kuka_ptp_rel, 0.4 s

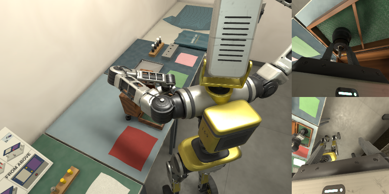R joints -9 136 37 91 -42 106 -152, 350 -306 468, 0 0 -100, -1 -100 0, 110. L joints 91 32 -114 125 -125 77 111, 384 109 71, 37 7 -93, -17 99 0, 41. Torso joints 464. Base. Camera -366 358 910, 67 -12 -73, -25 -97 -6

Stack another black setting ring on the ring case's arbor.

R: PTP_REL {A1 0.05, A2 -0.06, A3 -0.03, A4 0.06, A5 -0.02, A6 0.00, A7 0.01}
L: PTP_REL {A1 -0.01, A2 -0.02, A3 0.00, A4 0.03, A5 -0.05, A6 0.04, A7 0.07}
L: GRIP(56.7)
